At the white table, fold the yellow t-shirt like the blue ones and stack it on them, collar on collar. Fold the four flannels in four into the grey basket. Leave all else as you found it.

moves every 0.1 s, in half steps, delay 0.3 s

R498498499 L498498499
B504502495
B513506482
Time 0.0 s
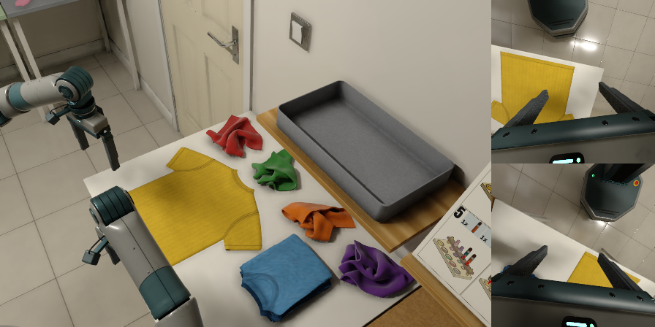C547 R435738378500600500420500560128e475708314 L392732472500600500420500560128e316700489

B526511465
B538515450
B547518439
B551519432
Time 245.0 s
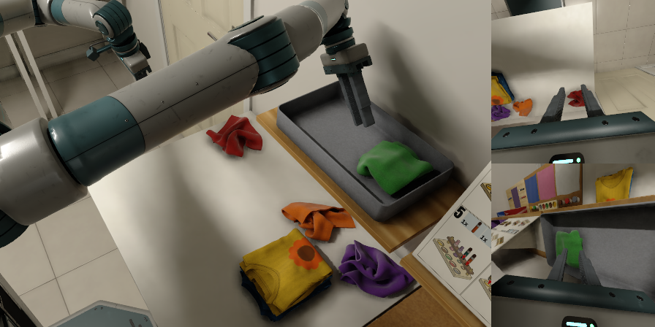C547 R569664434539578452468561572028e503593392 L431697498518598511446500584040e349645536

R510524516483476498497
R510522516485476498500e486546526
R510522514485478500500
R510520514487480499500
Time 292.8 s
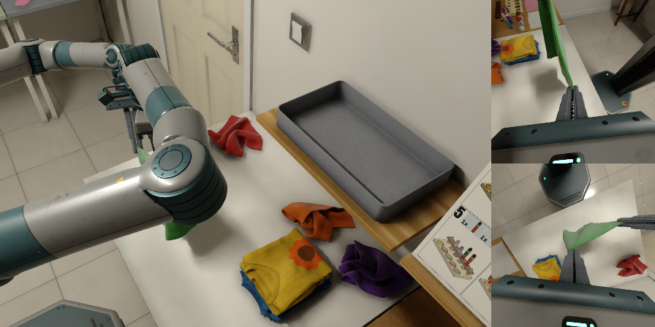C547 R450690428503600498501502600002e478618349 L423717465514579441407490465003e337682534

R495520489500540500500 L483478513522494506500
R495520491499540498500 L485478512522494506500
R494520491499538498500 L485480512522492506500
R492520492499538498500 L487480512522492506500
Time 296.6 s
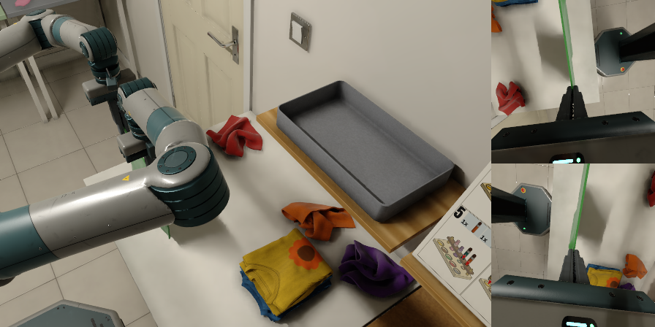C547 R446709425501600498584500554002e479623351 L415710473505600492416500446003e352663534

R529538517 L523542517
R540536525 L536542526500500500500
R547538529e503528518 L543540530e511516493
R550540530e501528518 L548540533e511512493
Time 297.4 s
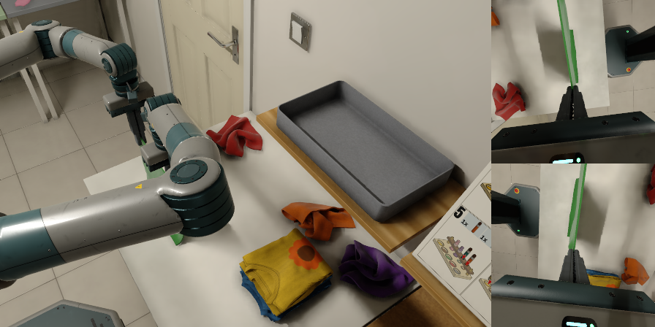C547 R458724433500600499584501554002e481633354 L426725480505600491416499445003e352670532

R550544530 L550546532
R550544530 L549546535
R550544530 L548546533
R549544528 L546546533
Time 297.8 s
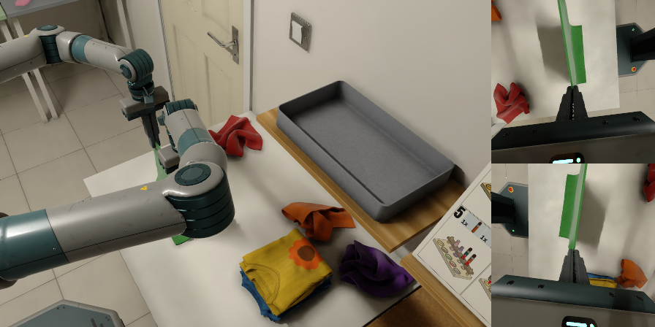C547 R465730437500600499584501554002e481638358 L434732485505600491416499445003e356673530

R547544527501500496500 L546546531501500498500
R546544525 L544546532
R544544525503500495500 L543546530503500495500
R542542524503500495500 L541544528
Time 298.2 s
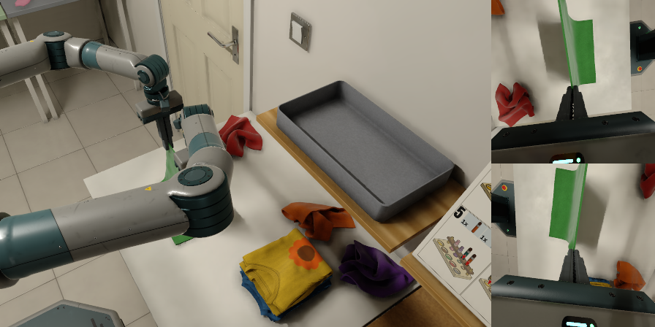C547 R474739443500600499584500554002e480644362 L443740491505600491416499445003e359677528

R539540523503500495500 L538542527505500495500
R539538521503500495500 L536538526
R536536519 L533538524503500495500
R531534516503500495500 L530534521503500495500
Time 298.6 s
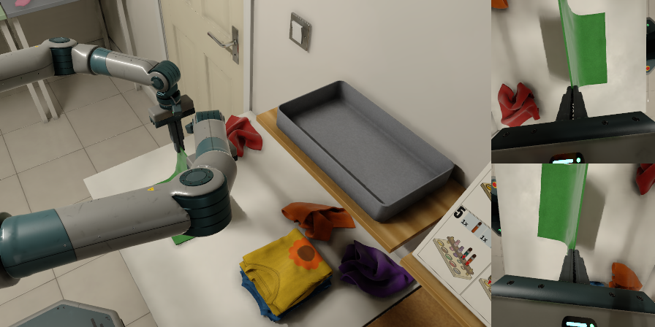C547 R480745447502600500584498554002e479650366 L449747495506599492416501446003e363680525

R529530515 L526534520
R526528512 L524528519503500497500
R523522510 L519524516
R516514506501500498500 L513516511
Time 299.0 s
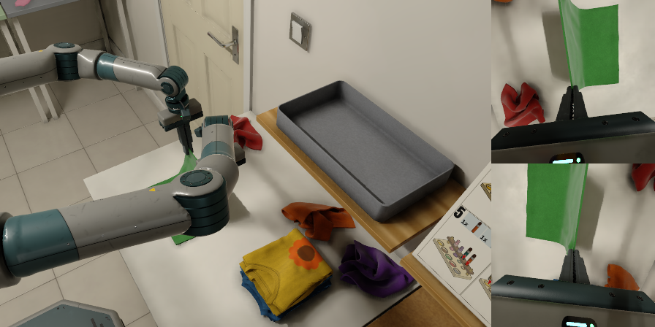C547 R486751450503600502584496554002e478655369 L455753499509599493416503446003e366683522

R509506502
hold
R501498496499500498500
hold
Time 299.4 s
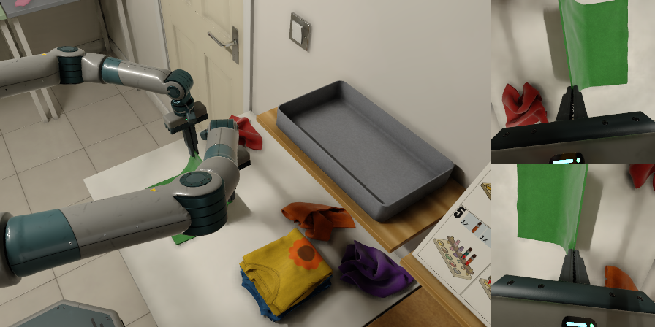C547 R489755452504600502584495554002e477657371 L458757501509599494416504446003e368684520

hold
R493494496501500496500 L492496500503500495500e492494508
R484492494502500493500e501486498 L483494498504500493500e481498513
R477488490506500490500 L476490494508500490500e468496521
R470488487506500490500 L471488491507500488500e464502520
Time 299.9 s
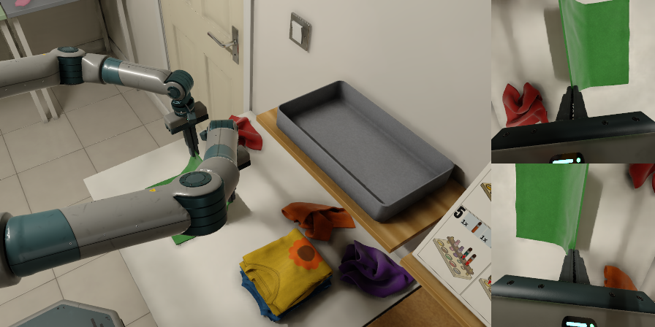C547 R489755452505600502584495554002e477657371 L458757501509599494416504446003e367684521

R467488486508500490500 L468488490509500487500
R465490487507500488500 L466490490509500487500
R463492485509500487500 L465492487510500485500
R460492484509500487500 L463494485510500483500
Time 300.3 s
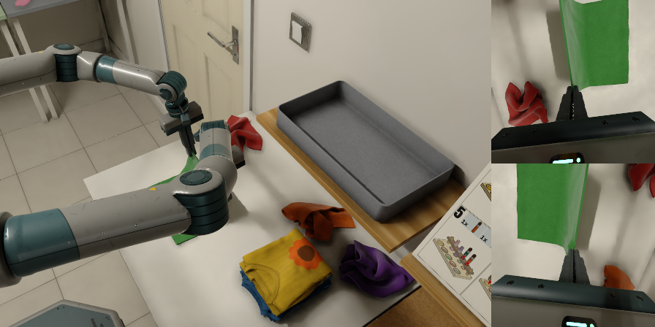C547 R485753451510599505583489554002e479653368 L454755500515599498417511446003e361683525

R459492480510500485500 L462496481512500482500
R459494478510500485500 L462498481512500482500
R460498474512500482500 L463502477512500482500
R459504472511500480500 L462506475513500480500
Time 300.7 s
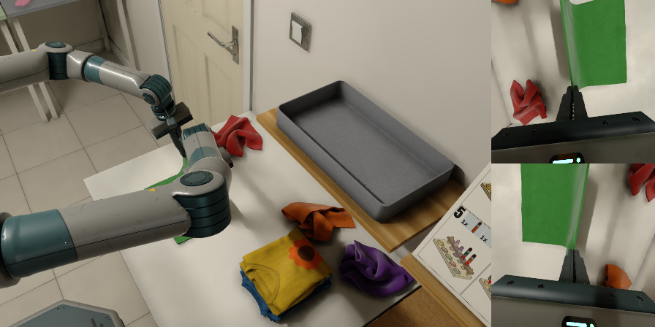C547 R478752449518598511582479553002e480651365 L448754497525597504418523447003e353685528

R459510472513500478500 L462512475513500480500
R457514472513500478500 L460516474513500480500
R457520472515500477500 L460520475513500480500e450558491
R459522470515500477500e499536502 L462522473515500477500e445574482
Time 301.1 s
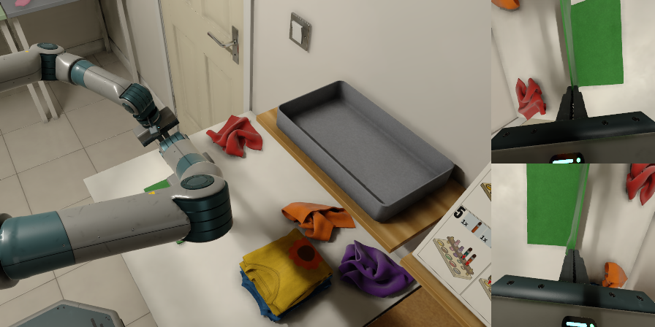C547 R472753445528594517579467551002e480651362 L442755494536593511422536449003e345688530

R459524472515500477500 L462524475515500477500e441584474
R460524474515500477500 L465522476515500479500e443580472
R462526475513500480500 L465524476514500482500e444578468
R462528475512500482500 L467526476512500482500e443578464
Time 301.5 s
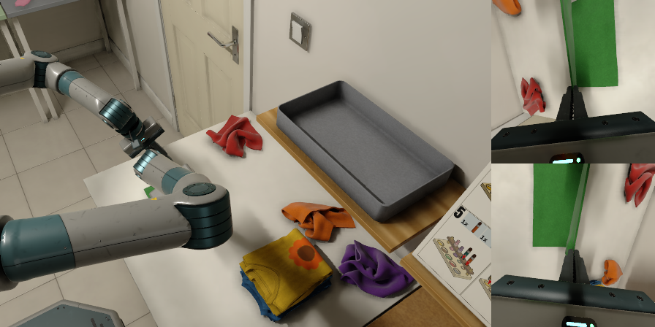C547 R465756440540588525574453548002e480657362 L436759490547587518427549453003e336699528

R467528476512500482500 L469526477510500483500e442576460
R467530476512500482500 L470528479510500483500e441572456
R470530479510500483500 L472528481510498485500e442570453
R470528479510500485500 L473528483510498485500e441566452
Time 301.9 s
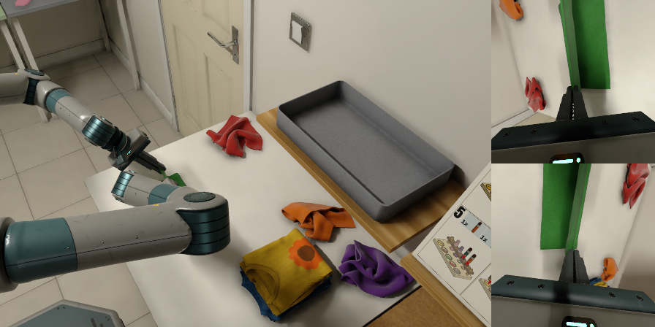C547 R459760437548582531569443545002e479666364 L431763486554581523432558456003e326711522

R474528482509500487500 L475526484509500487500e445560451
R476528481508500490500e483536521 L477526485508500490500e446554452
R475528484506500490500e479504553 L480524487508500492500e453546457
R479524485504500493500e475472585 L480522487506500492500e459538461
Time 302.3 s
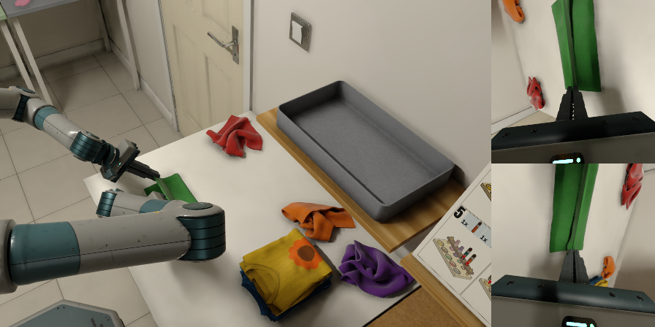C547 R454766434556575536563434541002e476675366 L426768483561574527438567459003e316722515

R482522488504500493500e470460595 L483520490506500492500e464532466
R489516489502502493500e469464585 L485518492e469526469
R494510491e476478558 L490512494503500495500e480518479
R496504493e487488530
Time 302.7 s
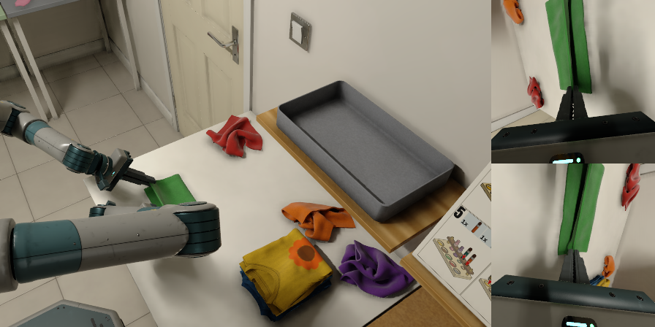C547 R450771432559571539559429539002e473674376 L423772481565570529441571462003e309729508

L497500497
hold
L499498498
hold
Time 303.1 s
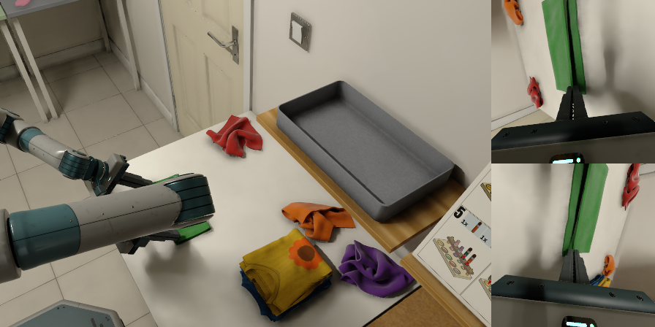C547 R449772431561570539558428538002e470671384 L422774481566569530442572463003e306731506

R499500496 L499498498
R497502495e496498507 L497498495500498500500e499510488
R494504493502498499500e492494517 L494498493e493516481
R492506494e490492523 L492498492e489520476
R492502494501498502514 L490496492501500502511e492516479
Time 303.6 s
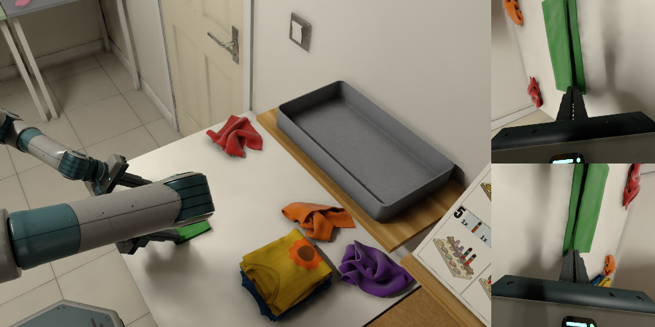C547 R449773430561570538558428538002e470671384 L421774480566569530442572462003e305732505

R492496494497500505512e503492497 L490492492498500507500e497514482
R492492494e509494487
R495494495497500505500 L496492493497500505500
R492496492496500507500e510496483 L492494492496500507500e507506494
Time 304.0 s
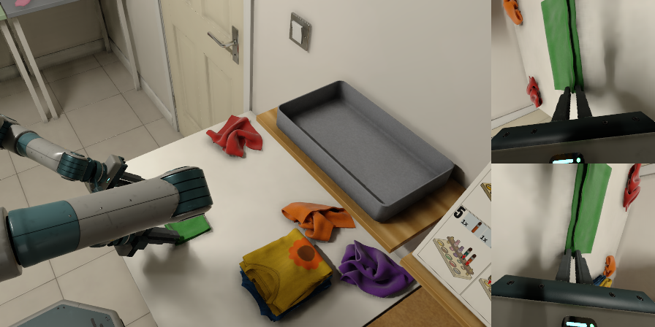C547 R448773430559570539559429539014e469670387 L420774480565570530441571462014e304734502

R482492488491500513500e518494466 L484492488491500513500e507510488
R474486482487500520504e528490449 L477486483485498521504e518510489
R469478477483500527500e534482435 L469478477481498528500
R471476479481500530500e531478438 L470472481481500530500
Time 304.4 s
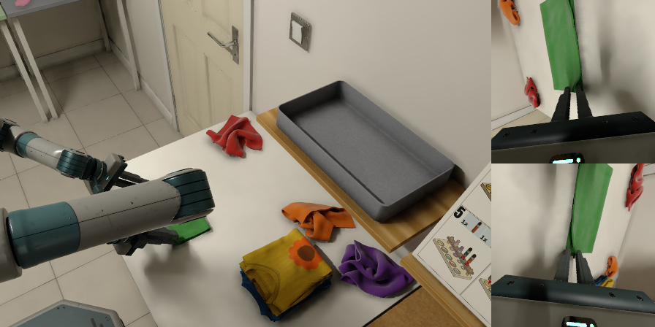C547 R446772429556575536562434541017e470669384 L418773478561575527437566459014e304736501

R480474487484500525500e529476445 L474470488484500525500
R488474493487500522503e522468459 L477468498487500522503
R491470496487500520500e519456470 L474464503487500522500
R490466494485500523500e515444477 L471454508485500523500
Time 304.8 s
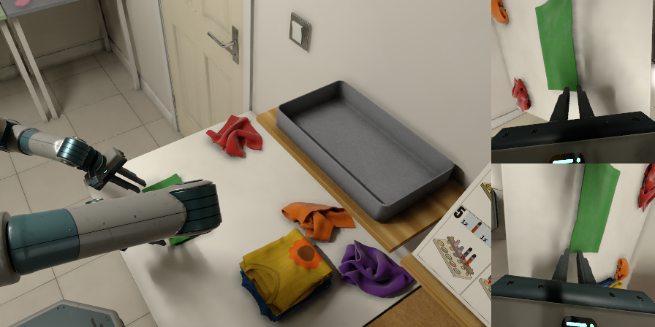C547 R442769426543586528572448547021e475666374 L414769476549585519428551453021e309735502

R491458496483500523500e515432479 L466448511484500525500
R491452496483496523506e512424482 L461440517484500525505
R492444500485490521500e508420483 L458434520487500520500e523476525
R491440506488482518504e504418484 L456428522490500517500e516464537
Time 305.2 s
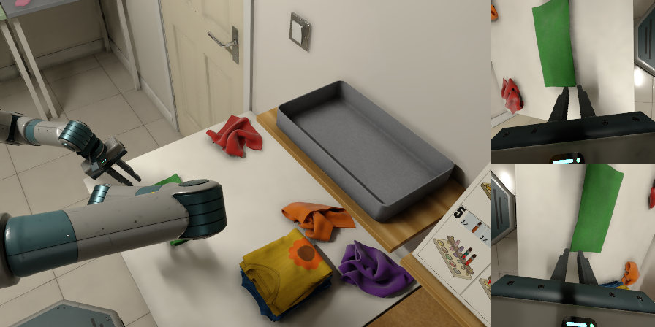C547 R441763425532592521577462551027e478659370 L409762477537592512423538449026e314731506

R491436513490476515500e501418487 L453424525493500512500e506454544
R494436516491474513500e498420492 L453424527494500510503e499428565
R496438518490474511500 L454428529494500510500e489412575
R497442519490476511505 L456432528494500510500e485408574
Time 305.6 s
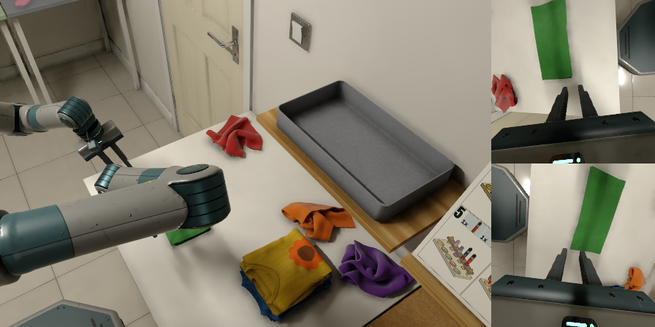C547 R439753427521596516575474561031e479645367 L402750482528596506420527447029e317725512

R499448519492480508500 L459440525e483418560
R500460515495486505500 L470454518495500505500e485438543
R500476506497492503500 L482472509
hold
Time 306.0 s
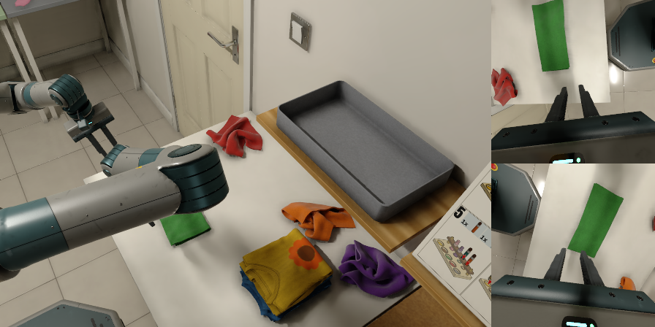C547 R439745430514598514568480571036e478633367 L396740486524597504419523447029e314711524

R499496498
hold
hold
R500500506500492500500
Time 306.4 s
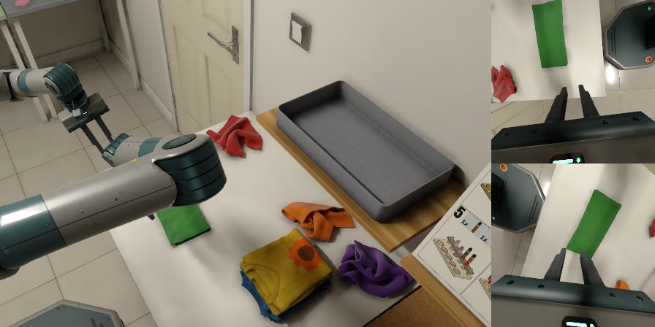C547 R439742431512598513566482573036e477630367 L393737487523597503418521446029e313707527

R500500515498486501504
R499502525496478501500
R498502530494474500500
R499504533494470500500
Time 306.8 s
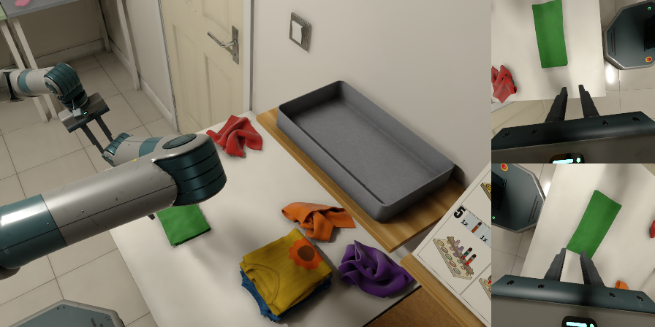C547 R439742432512598513563483576040e477630368 L393737487523597503418521446029e313707527

R499506535494468500500
R500510537494464500500
R500514539494462500504
R501518541492460500500e483510544
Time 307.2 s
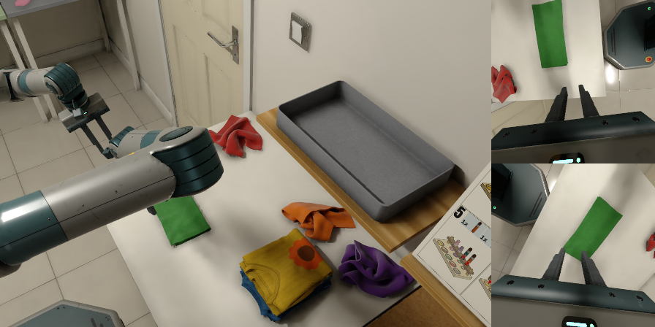C547 R439743438509599510548486587040e475630373 L393737488523597503418521446029e313707527

R501520541492458500500
R501524541492456500500
R503526541492454500500
R504528538490454501500
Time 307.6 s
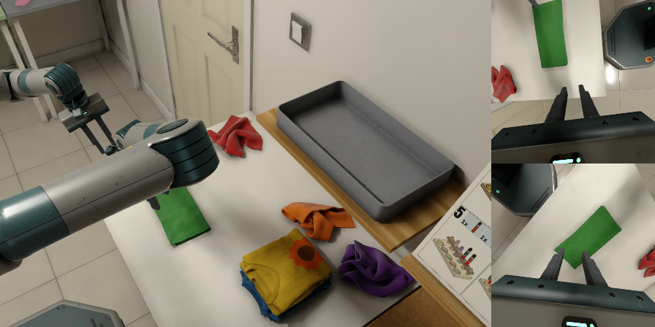C547 R439746445507599508529490595044e472632380 L393737487523597503418521446029e313707527

R506530538490454501505
R504532536492454500500
R504534536494454500500
R505536536496454501497
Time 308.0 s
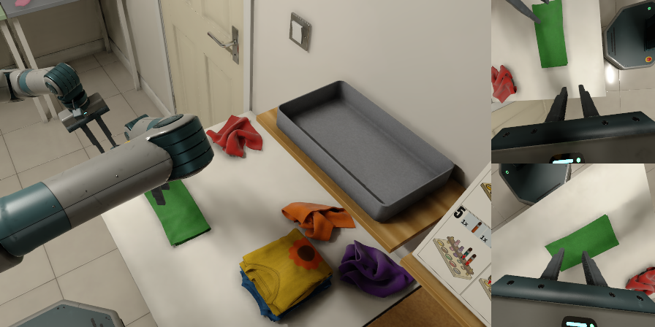C547 R440751452505600503503496600048e470636386 L393737487523597503418521446029e313707527

R505540536497454503500
R507546533499456504500
R506550529499458504500e486550525
R504554522499462504500
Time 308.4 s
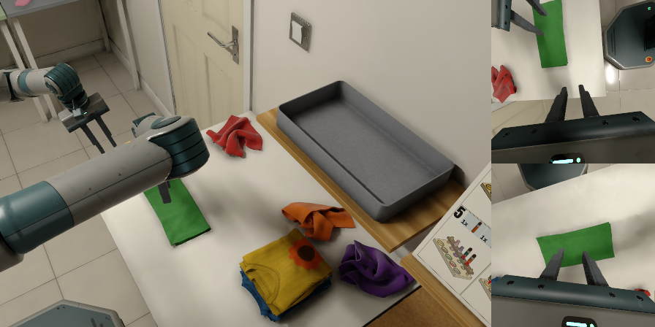C547 R441757458504600501477500597046e467643392 L393737488523597503418521446029e313707527

R502552516499464504500
R500554508501474502500
R499554502
R499554498502494499500
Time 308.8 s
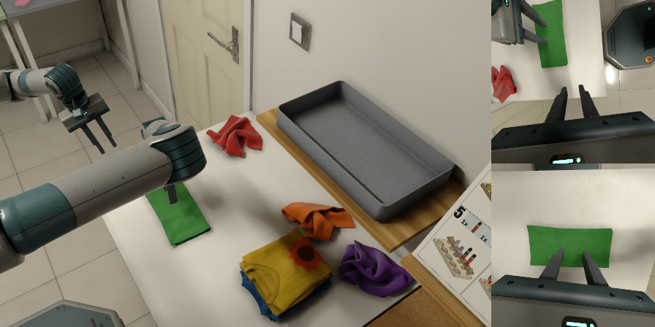C547 R442766463501600500455500589046e465652395 L393737488523597503418521446029e313707527

R499550496
R499534498
hold
R499502498500500500500
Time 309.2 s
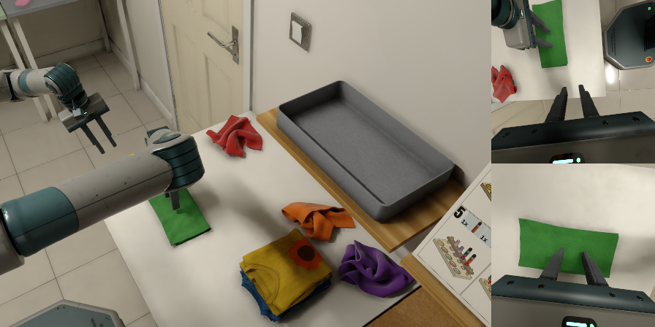C547 R442775463500600500449500586046e464659397 L393737487523597503418521446029e313707527

hold
hold
hold
R499500498
R499502498
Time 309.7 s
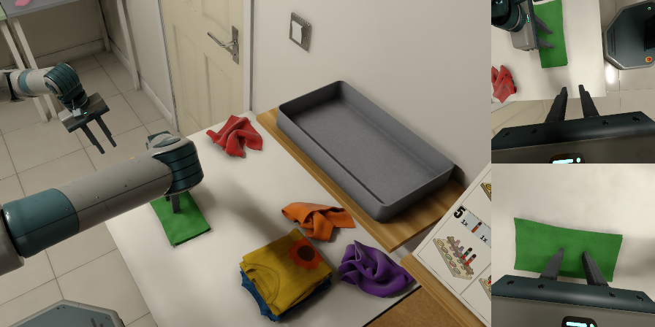C547 R442778463500600500449500586046e464661397 L393737487523597503418521446029e313707527

hold
R499502498
hold
R499502498
R499504498
hold
R499502496500500500490
R499502496500500500490
hold
R499504496
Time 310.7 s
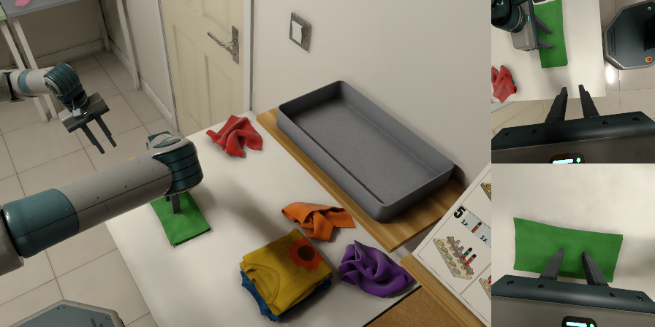C547 R442778463500600500449500586037e463661397 L393737487523597503418521446029e313707527

R499504496500500500492
hold
hold
hold
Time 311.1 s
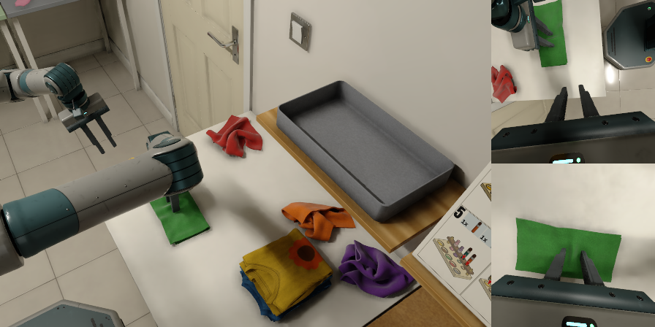C547 R442778463500600500449500586029e463661397 L393737487523597503418521446029e313707527

R499502498500500500492
hold
R499504498
hold
R499504496502500499492
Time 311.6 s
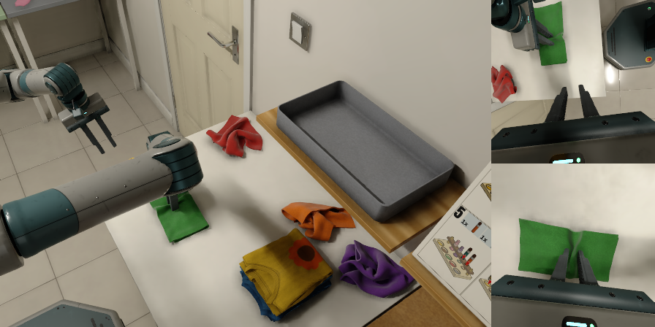C547 R442778463500600500449500586022e463661397 L393737487523597503418521446029e313707527

hold
hold
hold
R501502496500500500492
R501502496500500500492
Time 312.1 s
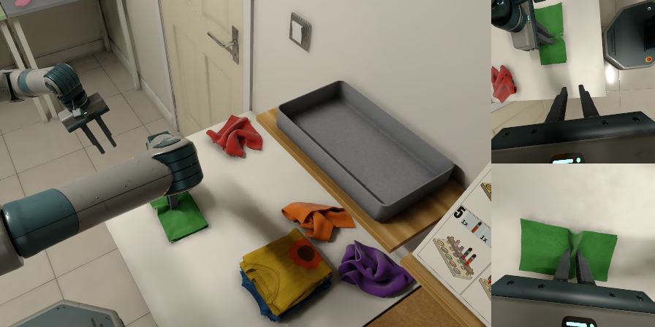C547 R442778463500600501449499586015e464661397 L393737487523597503418521446029e313707527

R501504496
hold
R499504496500500500495
hold
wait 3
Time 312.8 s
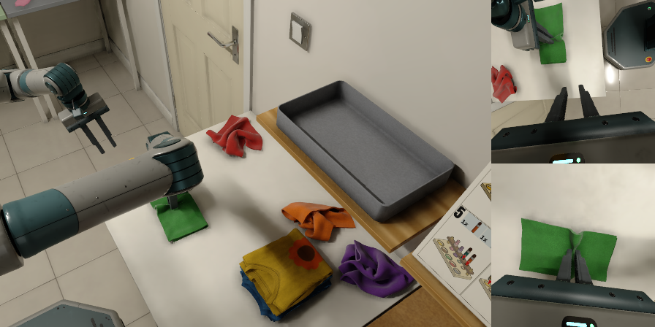C547 R442778463500600501449499586009e464661397 L393737487523597503418521446029e313707527

hold
R501490496
R501482496
R503470495
R501462496498502501500
R501452496
R499448496
R501442496
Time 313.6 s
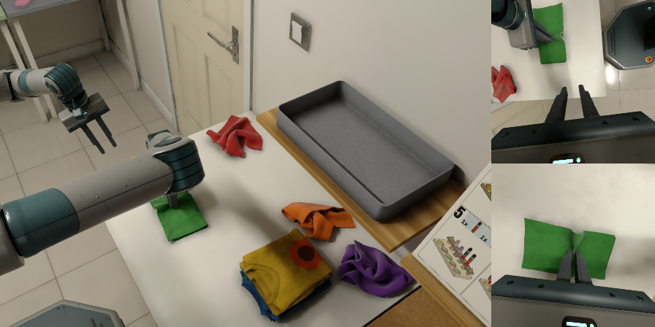C547 R442774463500600501449499586008e465658396 L393737488523597503418521446029e313707527

R501440496
R501436496
R501434496
R501434496
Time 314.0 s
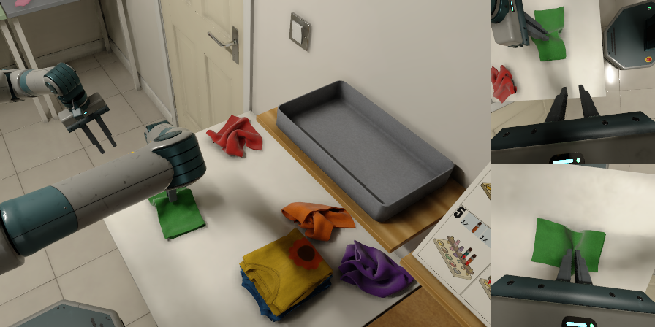C547 R442765463500600500450500586008e466652395 L393737488523597503418521446029e313707527

R499434496e502458493
R499436496e500456494
R499436496
R501438496
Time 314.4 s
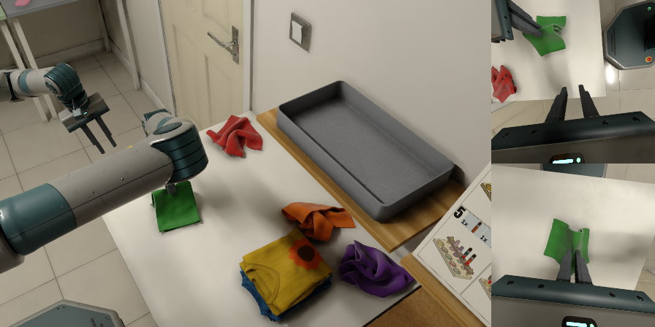C547 R443755463500600500450500586008e467645392 L393737487523597503418521446029e313707527

R501442496
R501446496
R499452496
R499458498
